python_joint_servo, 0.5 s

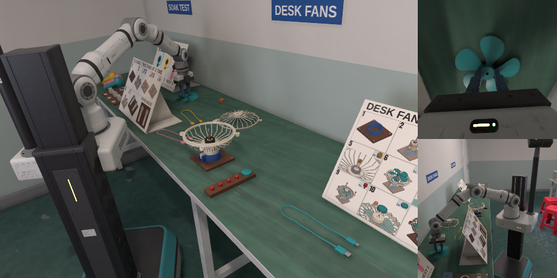R joints 30 63 63 0 54 112, 660 -349 27, 0 0 -100, 61 -79 0, 30. Torso joints 523. Base. Camera -1034 -479 603, 89 2 -46, -4 -99 -11
arm.servo_j([0.527, 1.102, 1.104, 0.002, 0.935, 1.953])
arm.gripper.move(0.030)
torso.move(0.523)
base.move(0.000, 0.000, 0.000)

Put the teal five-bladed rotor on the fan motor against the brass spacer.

arm.servo_j([0.562, 0.913, 1.273, 0.000, 0.953, 1.848])
arm.gripper.move(0.019)
